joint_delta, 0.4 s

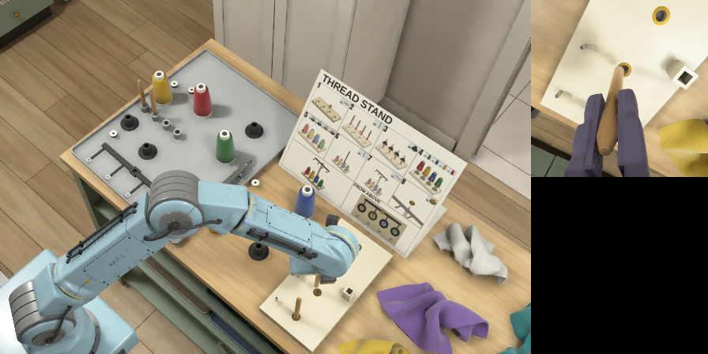R joints 27 44 -25 81 15 73 51, 538 -358 135, 17 17 -97, 71 -71 0, 11. Torso joints 530. Base. Camera -21 -639 1464, 42 34 -84, 66 -75 2

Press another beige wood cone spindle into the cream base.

R509515504497511487493489 B500500500
